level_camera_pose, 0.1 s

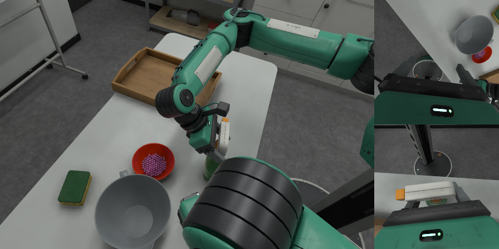R 154 539 336, 70 70 -15, -15 -7 -99, 77. L 59 387 51, 0 100 0, -40 0 92, 110. Camera 701, 7 79 61, 100 -9 0
R538635334570570485485493401077 L515597263500600500460500592110

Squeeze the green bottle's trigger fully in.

R538635334570570485485493401067
